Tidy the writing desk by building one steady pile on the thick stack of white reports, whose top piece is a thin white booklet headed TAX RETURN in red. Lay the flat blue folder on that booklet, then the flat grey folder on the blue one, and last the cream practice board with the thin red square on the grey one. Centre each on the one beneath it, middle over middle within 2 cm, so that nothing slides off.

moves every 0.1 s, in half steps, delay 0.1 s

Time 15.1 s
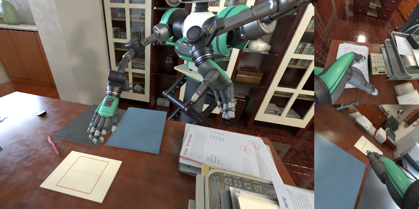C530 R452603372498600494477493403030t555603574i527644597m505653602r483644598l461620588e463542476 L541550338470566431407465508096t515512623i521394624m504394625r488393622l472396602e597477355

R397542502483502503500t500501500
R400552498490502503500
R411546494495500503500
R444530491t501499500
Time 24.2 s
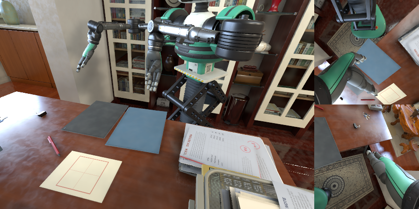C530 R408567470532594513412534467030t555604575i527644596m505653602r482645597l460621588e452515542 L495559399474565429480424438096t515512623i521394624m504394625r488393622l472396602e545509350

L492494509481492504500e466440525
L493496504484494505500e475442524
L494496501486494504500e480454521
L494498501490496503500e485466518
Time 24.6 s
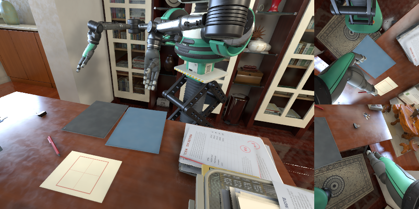C530 R408567470532594513412535467030t555604575i527644596m505653602r482645597l460621588e452515542 L494557400476553419485415449096t515512623i521394624m504394625r488393622l472396602e537499356

L494500501494498501500
hold
hold
hold
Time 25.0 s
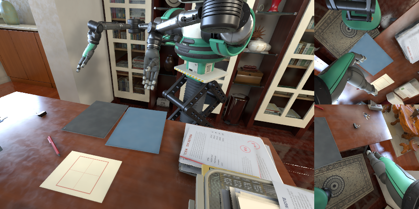C530 R408567470532594513412534467030t555604575i527644596m505653602r482645597l460621588e452515542 L494556400477548415487412454096t515512623i521394624m504394625r488393622l472396602e535496358

hold
hold
Rl500499500 L493506500
hold
hold
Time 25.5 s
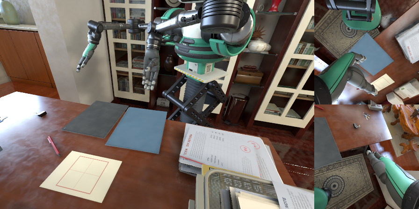C530 R408567470532594513412534467030t555604575i527644596m505653602r482645597l461620589e452515542 L493556400477548415487412454096t515512623i521394624m504394625r488393622l472396602e535496358

Rl499504495
hold
L498506504t500498501i500502501m500502500r500502500l500501501
L500526521497500502500t500496501i500505501m500505500r500505500l500503502e477486520
L503552540492500502500t500494501i500506501m500507500r500507500l500505503e450500541
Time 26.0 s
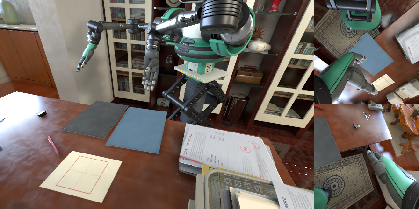C530 R408567470532594513412534467030t555604575i527644596m505653602r482645597l460620588e452515542 L494557401477548415487412454096t515511623i521396625m504395625r488394622l472396603e534496358

L501564550489500502500t500493501i500506500m500511500r500511500l500508504
L502566552489500502500t500492500i500507500m500506500r500506500l501508504
L505564553490500503500t500489500i500511500m500509500r500509500l501509504
L505564553490500503500t500489500i500512500m500507500r500506500l500509503
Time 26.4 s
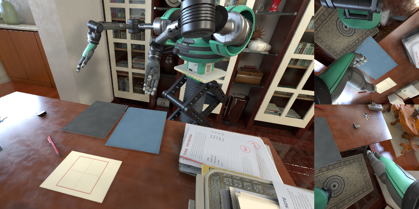C530 R408567470532594513412534467030t555604575i527644596m505653602r482645597l460621588e452515542 L495570411476539411489408462081t515502625i521405625m504405625r488405622l472405607e523500368

L505566553490500503500t500488500i500512500m500511500r500511500l500511502
L505566553490500503500t500497500i500501500m500501500r500507500l500504500
L506566550490500503500t500489500i500505500m500503500r500507500l500503500e462560573
L505568548489502502500t500498500i500504500m500504500r500502500e475584565
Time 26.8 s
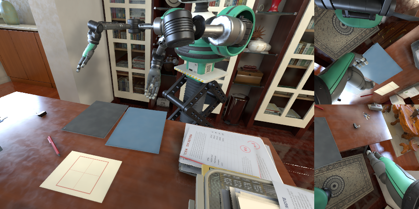C530 R408567470532594513412534467030t555604575i527644596m505653602r482645597l460621588e452515542 L497583422475531408492405470062t515491625i521415625m504413625r488415622l473415609e512509382

L504574542492502502500t500493500i500511500m500511500r500507500l500508500e493602555
L503582533494500501500t500491500i500512500m500512500r500511500l500511500e507610544
L502594520t500490500i500505500m500512500r500511500e524610533
L500600507t500497500i500505500m500505500r500505500l500504500e534602522
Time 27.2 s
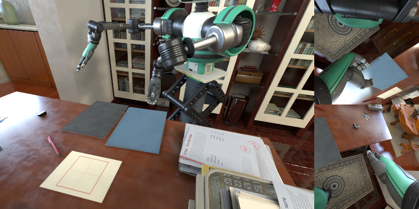C530 R408567470532594513412534467030t555604575i527644596m505653602r482645597l460621588e452515542 L498599430475525406493403476040t515481625i521428626m504424625r488425622l472425609e511530392

L498568501t500497500i500502500m500504500r500503500l500502500e527564514
L500530500t500495498i500506499m500501499
Lt500499500i500501500m500502500
Lt499500500
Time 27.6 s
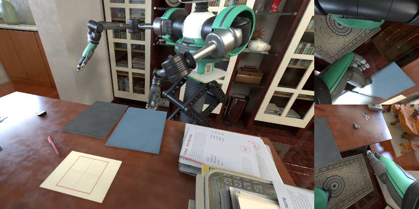C530 R408567470532594512412534467030t555604575i527644596m505653602r482645597l460621588e452515542 L498610431475525406494403476029t515475624i521432625m504429625r488429622l472428610e516544394

hold
Li500499500
hold
L499506498
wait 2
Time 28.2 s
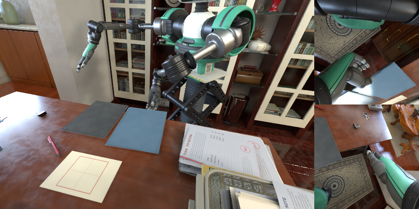C530 R408567470532594513412534467030t555604575i527644596m505653602r482645597l460621588e452515542 L498610431475525407493403476031t515477624i521430625m504430625r488430622l472428610e516544394

Rl500499500
hold
L494504485496500500500e504508502
Rl499504495 L485506458486500504500e515518489
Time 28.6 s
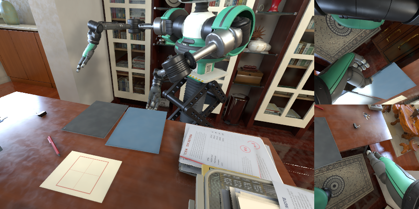C530 R408567470532594513412534467030t555604575i527644596m505653602r482645597l461618591e452515542 L498610431474525407493403476031t515477624i521430625m504430625r488430622l472428610e516544394

L481508439482500506500t500495500i500505500m500505500r500505500l500505500e519518482
L482506434481500504500e511504480
L486506448486500504500t500495500i500505500m500505500r500505500l500505500
L490506476492500502500i500501500m500501500
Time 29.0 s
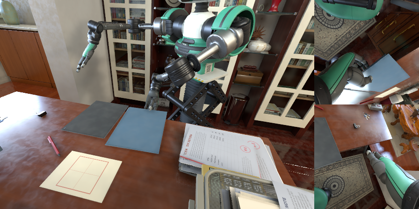C530 R408567470532594513412534467030t555604575i527644596m505653602r482645597l460620588e452515542 L495610418474512404497401489023t515473624i521434625m504435625r488434622l472432610e519546389

Lt501491498i500505499m500502499
L498504501t500499500i500501500m500501500
Lt501494498i500504499m500503499r500506500l500506500
Lt500502501i500500501m500501500r500502500l500503500
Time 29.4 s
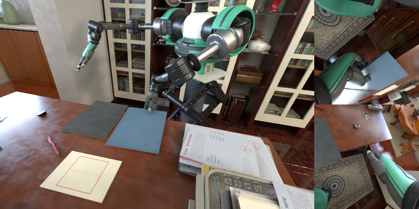C530 R408567470532594512412534467030t555604575i527644596m505653602r482645597l460621588e452515542 L494610416474510404498400491016t515468624i521438625m504436625r488436622l472434610e519545388

Lt500498501i500504500m500504500r500505500l500506500
Lr500505500l500506500
Lt500497500i500506500m500504500l500506500
Rl500502497 Lt500495500m500504500r500506500l500506500
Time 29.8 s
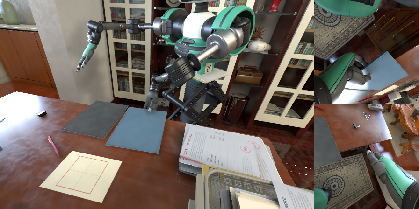C530 R408567470532594513412534467030t555604575i527644596m505653602r482645597l460621588e452515542 L494610416474510404498400491010t515466625i521441625m504440625r488442622l472442610e519545388

Lt500495500i500505500m500504500r500506500l501505500
Lt500499500i500506500m500504500
Lt500501500m500505500r500501499
Lm500505500
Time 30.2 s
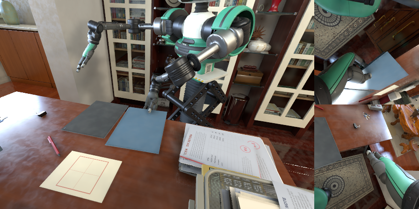C530 R408567470532594513412534467030t555604575i527644596m505653602r482645597l461620588e452515542 L494610416474510404498400491004t515465625i521447626m504445625r487447622l472446610e519545388

Lt500491498i500504499m500500499r500502499l500502499
Lt501479493i499509496m500502498
Lt503470487i499515493m500504496r501503499l500502499
Lt504469486i498516492m500506497r501505498
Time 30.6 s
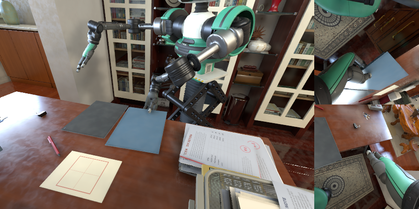C530 R408567470532594513412534467030t555604575i527644596m505653602r482645597l461620588e452515542 L494610416474510404498400491001t515463625i521448626m504447624r487447622l472447610e519545388

Li497517492m500507497l501503499
Lt502470486m501506498
Lm501505498
hold
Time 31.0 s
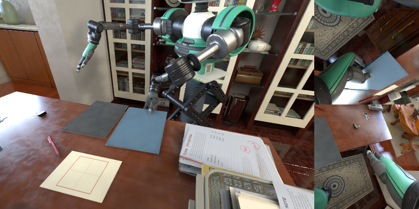C530 R408567470532594513412534467030t555604575i527644596m505653602r482645597l461620588e452515542 L494610416474509404497400491000t516463624i521449626m504448624r487448622l472447610e519545388

hold
hold
hold
L498506504
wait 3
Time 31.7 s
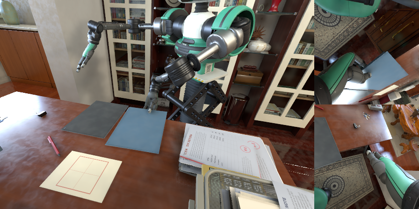C530 R408567470532594513412534467030t555604575i527644596m505653602r482645597l461621588e452515542 L494610416474509404497400491000t515463624i520449626m504448624r487448622l472447610e519545389

L497480495489500497500r501505497l503503499
L495456487476502495500e466456525
L491446480474502494500e449424532
L491446473474500494500i499518492r500503499l499500500e454420529
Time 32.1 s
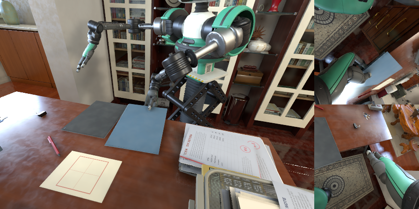C530 R408567470532594513412534467030t555604575i527644596m505653602r482645597l461621588e452515542 L493603415473499404495400502000t515462624i520448626m504448624r488449621l474450609e516541390

L489446460477500497500e470428513
L485446451481500499500e483434494
L483446443485500502500e493438481
L484450445488500503500e499444475
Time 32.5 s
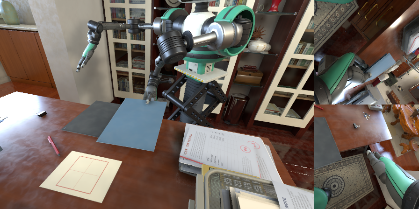C530 R408567470532594513412535467030t555604575i527644596m505653602r482645597l461621588e452515542 L491590406472486405493402517000t516462624i520447626m504448624r488450620l473449609e509525392

L489468465
L496492489
hold
hold
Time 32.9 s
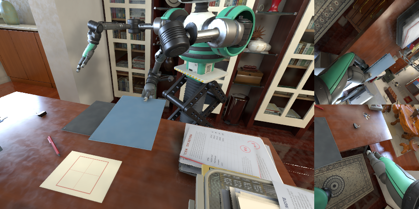C530 R408567470532594513412535467030t555604575i527644596m505653602r482645597l461621588e452515542 L489584400472482406494402520000t516462624i520447626m504448624r488450620l473449609e509518388

L507500496492486502500e490488519
L517496490488470503500e486480531
L520496486489464502500e490480522
Rl500499500 L520498483494464501500e495486507
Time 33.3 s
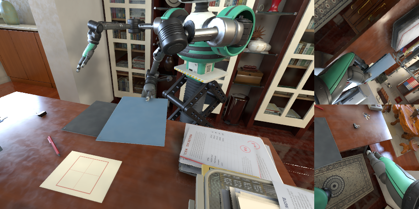C530 R408567470532594512412534467030t555604575i527644596m505653602r482645597l461621588e452515542 L493583398486477404492403524000t516462624i520447626m504448624r488450621l473449609e508516391

L521502481497462499500t502470486i499519491m500504498e501492495
L521500476499462498500e505490485
Rl499504495 L520488475500462500500e507478480
L521478472498462501500e511468471
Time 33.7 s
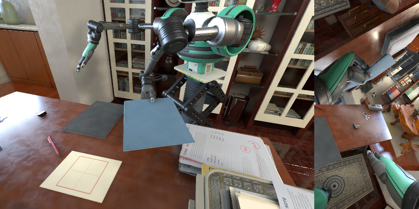C530 R408567470532594512412534467030t555604575i527644596m505653602r482645597l461618591e452515542 L499581393512476404485404523000t515462624i520448626m504448624r488450620l473449609e508515390

L520474470498464501500e515464466
L522480466499464498500e519468461
L523492464499462498500e521478460
L524502461497462499500
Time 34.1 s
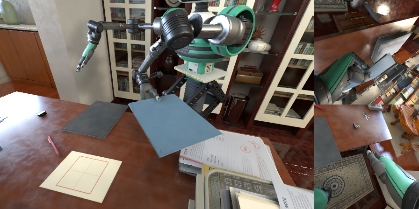C530 R408567470532594512412534467030t555604575i527644596m505653602r482645597l461621588e452515542 L505576387538476411480404518000t515462624i520448626m504448624r487450620l473449609e511510384

L523504456498462501500
L525504455500462500500t502470486m500503499
L527504452499464498500
L530504448499464498500
